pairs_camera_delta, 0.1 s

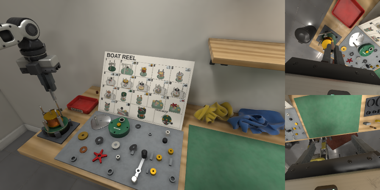R 396 4 198, 0 81 58, 97 13 -18, 110. L -356 -28 539, 0 81 58, 100 -4 6, 11. Base. Head 13 36. Camera 481, 0 -81 -58

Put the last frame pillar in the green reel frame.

R: position x=+0 y=+0 z=+0 | L: position x=-1 y=+2 z=+2 grip=-11 | base forward=+0 left=+0 turn_left=+0.0
